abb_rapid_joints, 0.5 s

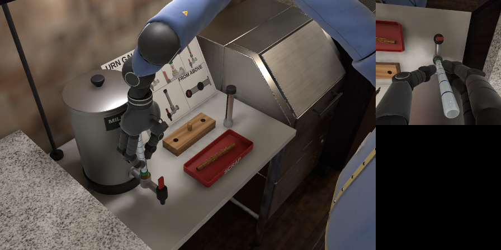R joints 127 4 -110 98 -63 32 115, 681 194 169, 2 7 -100, 30 95 7, 11, tips 0 -16 176, 15 17 178, -15 18 178. Torso joints 455. Camera 264 761 891, 33 -67 -66, -90 -44 -1
MoveAbsJ [126.8,3.6,-110.0,98.0,-63.1,32.1,114.5], vmax, fine, tool0;
g_MoveTo 10.8;
Set_thumb [0.0,-15.7,176.2];
Set_index [15.2,17.1,177.5];
Set_middle [-15.2,18.1,178.3];
Set_torso [455.4];

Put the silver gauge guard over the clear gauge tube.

MoveAbsJ [126.7,3.6,-110.0,97.9,-63.2,32.1,114.8], vmax, fine, tool0;
g_MoveTo 45.2;
Set_thumb [0.0,-34.3,176.2];
Set_index [15.2,32.8,177.5];
Set_middle [-15.2,33.3,177.8];
